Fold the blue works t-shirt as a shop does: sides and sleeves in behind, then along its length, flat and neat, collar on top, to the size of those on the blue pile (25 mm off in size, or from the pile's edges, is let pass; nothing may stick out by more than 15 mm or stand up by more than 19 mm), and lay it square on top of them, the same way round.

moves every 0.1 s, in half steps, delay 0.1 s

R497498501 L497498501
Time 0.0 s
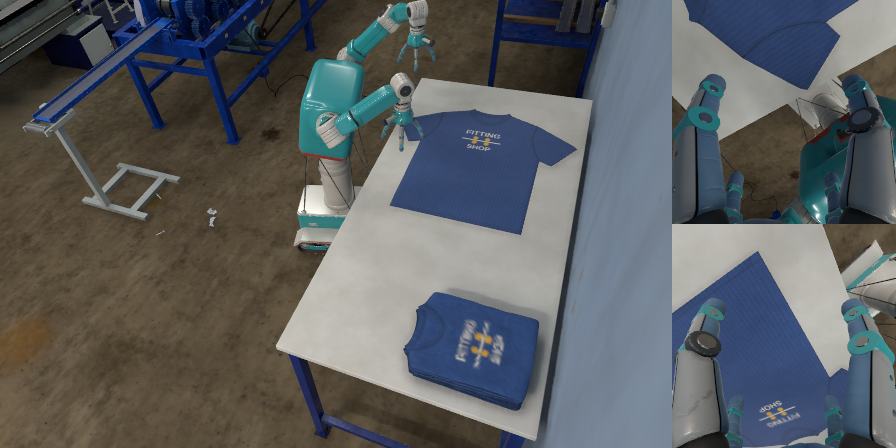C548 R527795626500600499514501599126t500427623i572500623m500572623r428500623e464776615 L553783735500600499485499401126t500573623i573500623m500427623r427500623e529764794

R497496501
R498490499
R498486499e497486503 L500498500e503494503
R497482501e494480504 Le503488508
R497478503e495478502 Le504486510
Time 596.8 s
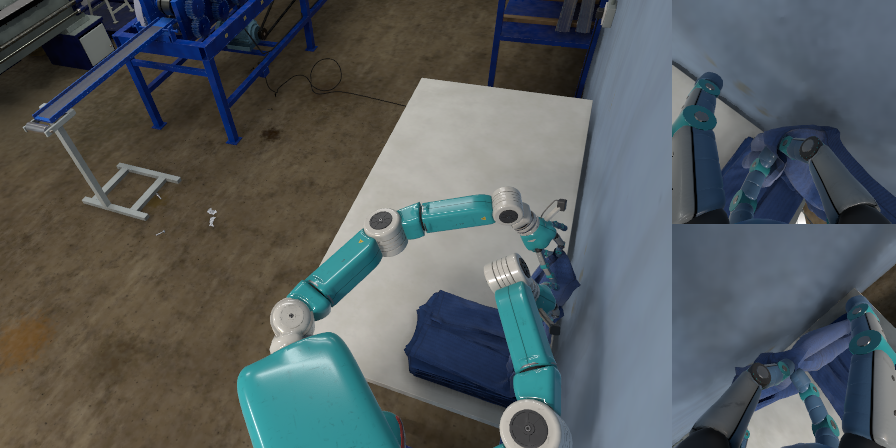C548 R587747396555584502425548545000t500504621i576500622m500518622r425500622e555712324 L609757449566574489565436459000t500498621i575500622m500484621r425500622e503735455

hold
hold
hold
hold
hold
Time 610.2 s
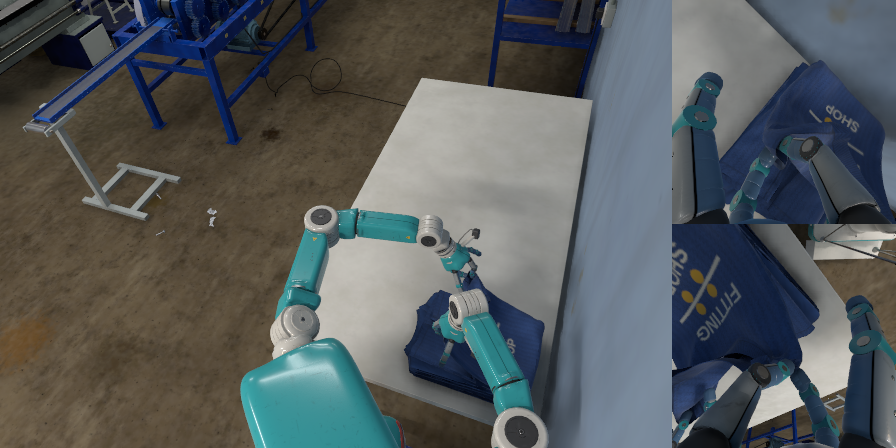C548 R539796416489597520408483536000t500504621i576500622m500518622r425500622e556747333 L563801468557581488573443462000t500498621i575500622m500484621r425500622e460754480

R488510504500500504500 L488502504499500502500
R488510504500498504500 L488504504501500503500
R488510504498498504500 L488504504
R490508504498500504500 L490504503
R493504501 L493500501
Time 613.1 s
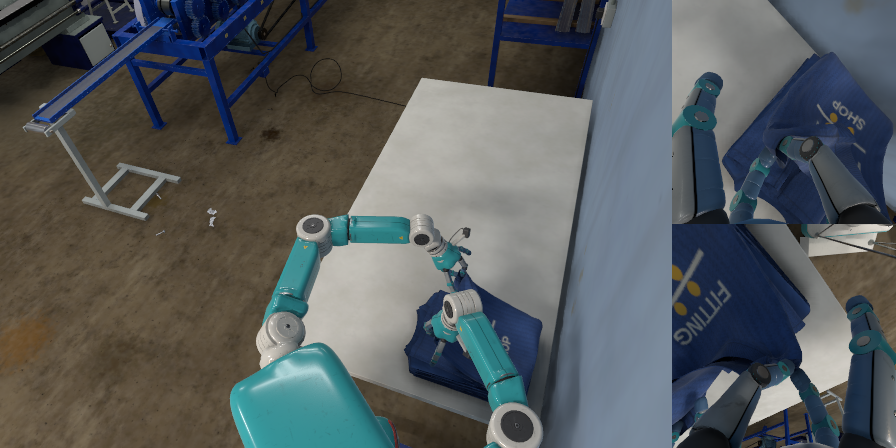C548 R534801419484597519408478533000t500504621i576500622m500518622r425500622e555750337 L557803471556582489575444464000t500498621i575500622m500484621r425500622e455757475

R529498488500506500500 L544496483501508498500 B493506529
R530498491500506500500 L543496485500506500500 B493506530
R528498490500508500500 L544496483502506501500 B493507531
R531496489500510500500 L544496481502508501500 B493508529
R532498485500508500500 L547496480500510500500 B493509529
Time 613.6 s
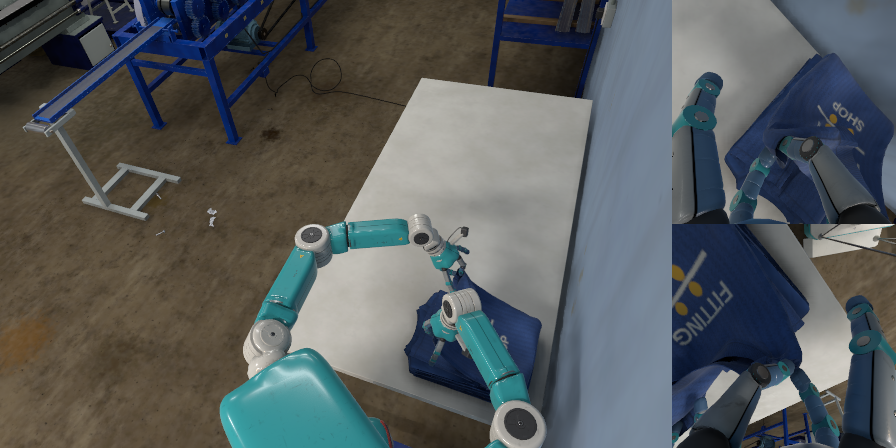C548 R533801419483597519408478532000t500504621i576500622m500518622r425500622e557751338 L556803472556582490575445464000t500498621i575500622m500484621r425500622e454759468

R532498485501508498500 L547496480501508498500 B493510528
R529498486500508500500 L545498480501508498500 B492511527
R525496486500508500500 L541496480500508500500 B493512525
R522496488500508500500 L536496480500506500500 B494513525
R522498489500506500500 L534496486501506498500 B494514520
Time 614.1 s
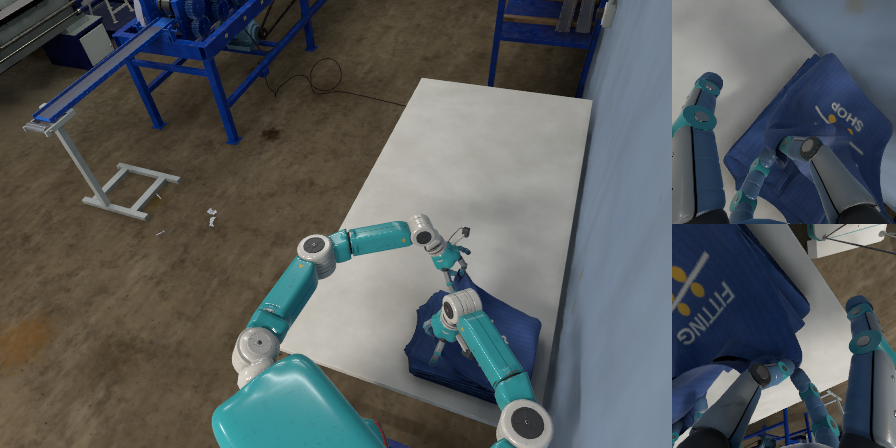C548 R533800419484597519408478532000t500504621i576500622m500518622r425500622e560750338 L556803472556582490575445464000t500498621i575500622m500484621r425500622e457760460

R522498488500506500500 L533498483500506500500 B494515517
R517496485500506500500 L526494483502506501500 B495515515
R511496489500504500500 L521494487 B496516511
R509498493500504500500 L517498490500504500500
R509498493500504500500 L515498489
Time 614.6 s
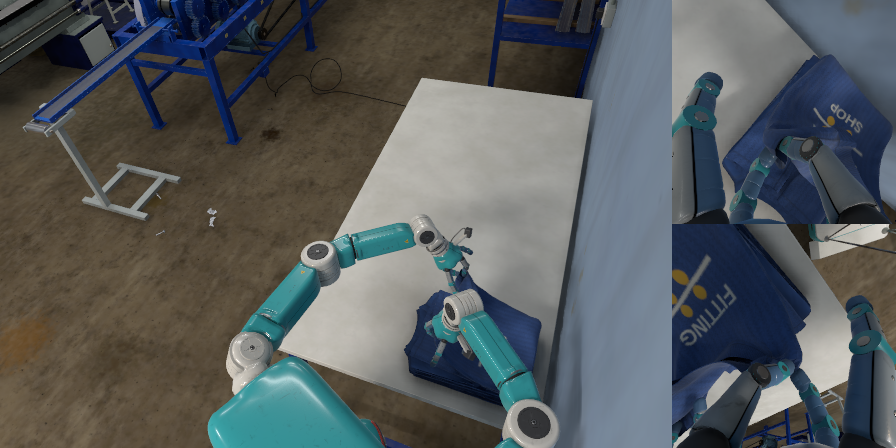C548 R534800419484597519408478534000t500504621i576500622m500518622r425500622e563750338 L558803471556582490575445463000t500498621i575500622m500484621r425500622e459760454

R508496490 L514496486500504500500
R506496491500502500500 L511496489
R504496495 L507496492
R502498496500502500500
hold
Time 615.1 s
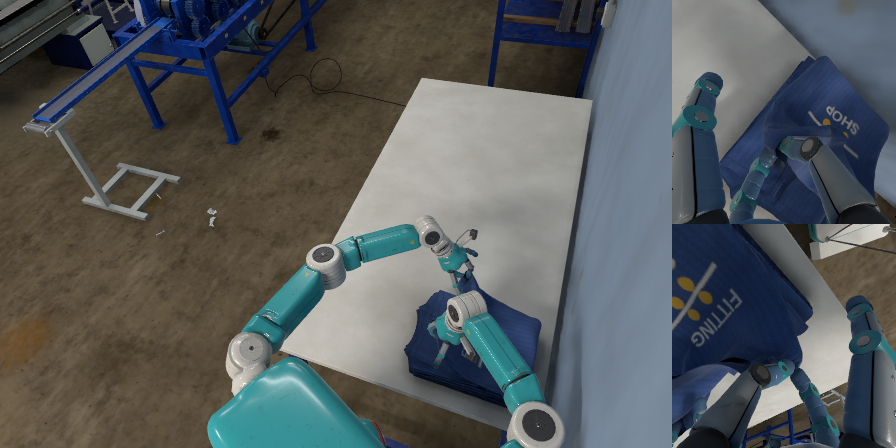C548 R536800417484597520409478535000t500504621i576500622m500518622r425500622e565750337 L561803469555582488574445462000t500498621i575500622m500484621r425500622e463760451

hold
hold
B500500500
hold
R497502501 L497502501
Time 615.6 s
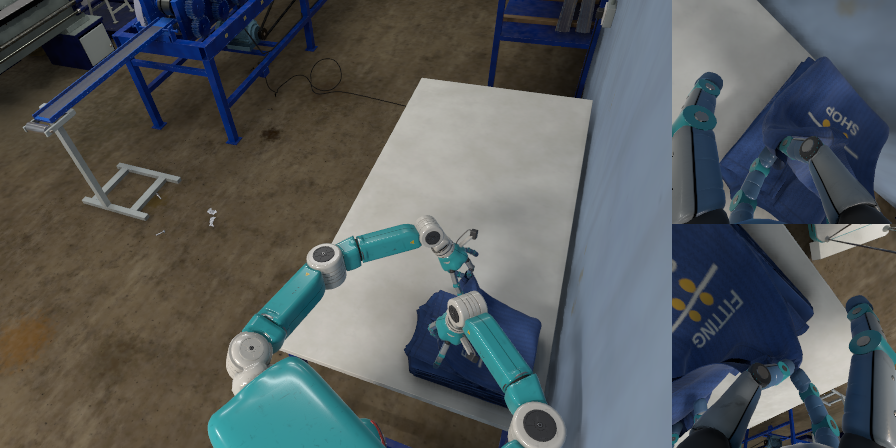C548 R537800418484597520409478536000t500504621i576500622m500518622r425500622e566750337 L562803469555582488574445462000t500498621i575500622m500484621r425500622e464760451

R489506500499500497500 L490504498501500503500
R484510502 L487508501
R487514505499500497500 L490512504501500503500
R491514507497500497500 L491514505
R488512504 L490510503499500502500
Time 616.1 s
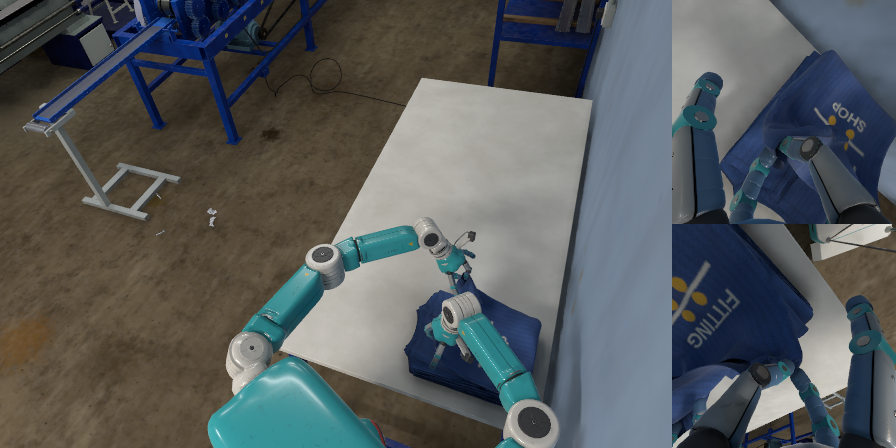C548 R534804419486597519409480536000t500504621i576500622m500518622r425500622e564751339 L559807470554584489575447461000t500498621i575500622m500484621r425500622e462761452

R486510503499500497500 L488510502498500504500
R488512504499500497500 L488512504500500504500
R490512504499500497500 L490512503
R488512504499500497500 L490510504501498503500
R488512504497500497500 L488510502
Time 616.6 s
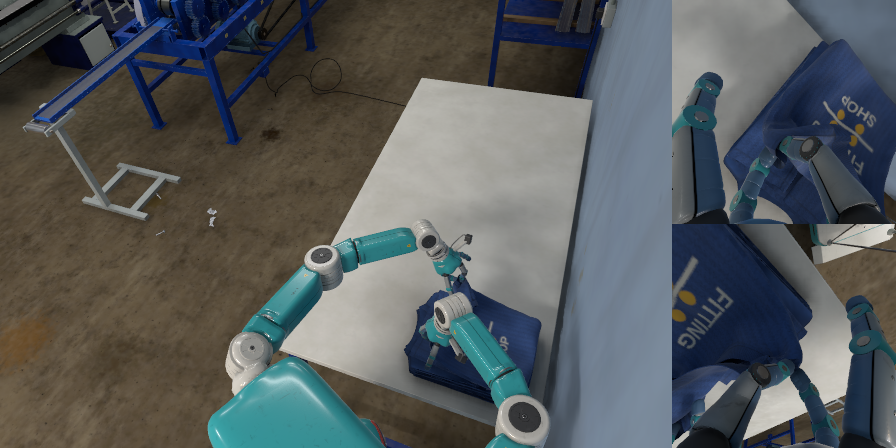C548 R531808420488598517409482536000t500504621i576500622m500518622r425500622e560753341 L556811471551585489577449462000t500498621i575500622m500484621r425500622e461763452

R488512502 L491510501501500503500
R490512504499500497500 L493512501500500504500
R491514505498500499500 L493512501
R490514503 L493512501498500504500
R490514503 L492512503
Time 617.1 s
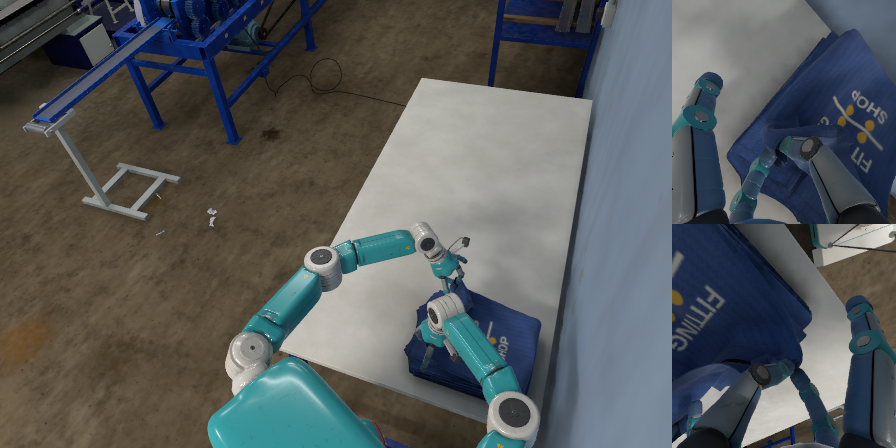C548 R529812421489598515408485537000t500504621i576500622m500518622r425500622e557754344 L554814472549587489579451462000t500498621i575500622m500484621r425500622e460764452

R490514503497500501500 L493512501501500503500
R490514503 L492512503500500504500
R490514504 L491510505
R490514504497500501500 L492510503501500503500
R490514503 L492512503500500504500
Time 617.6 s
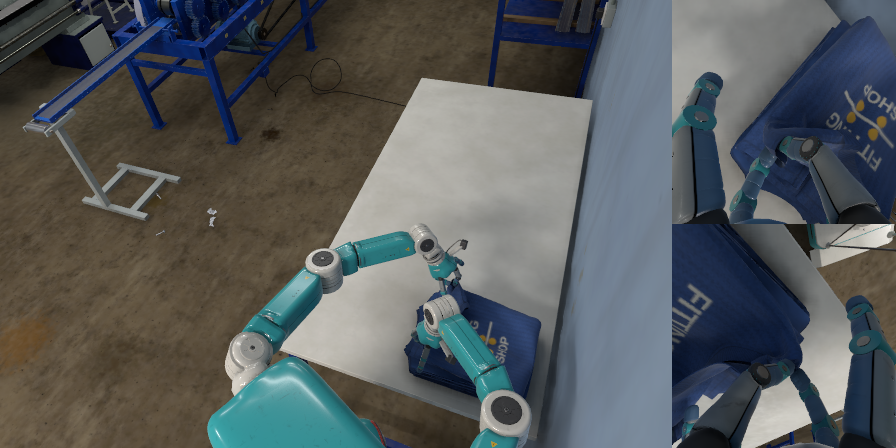C548 R526817422489599513408485537000t500504621i576500622m500518622r425500622e554757346 L552819473546588489580454462000t500498621i575500622m500484621r425500622e461765452

R492514503 L493512501
R490514503500500500500 L494512500499500502500
R490514504497500501500 L492512503500500504500
R490514504 L492512503
R490516503 L493512501501498503500
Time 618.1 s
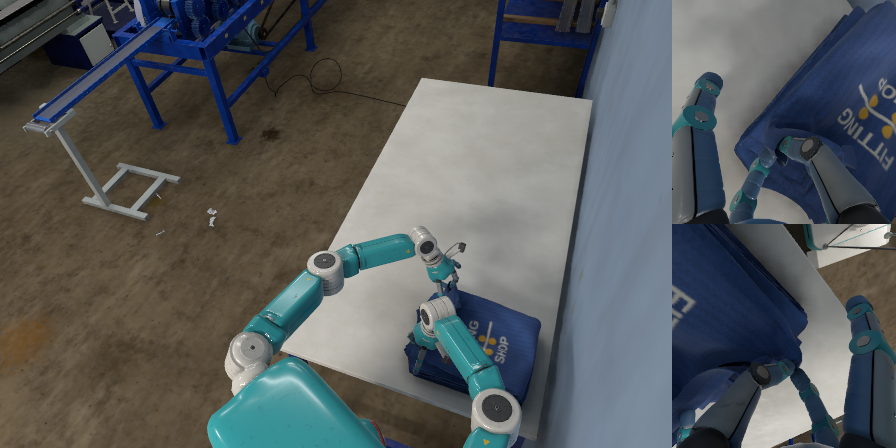C548 R524822424488599511408485537000t500504621i576500622m500518622r425500622e550760348 L551823474543590489582457462000t500498621i575500622m500484621r425500622e462767451

R492518503497500501500 L493514501501498503500
R492518503 L493514501500500504500
R490518503 L492516503
R490518503500500500500 L493516501500500504500
R490518503497500501500 L493516501
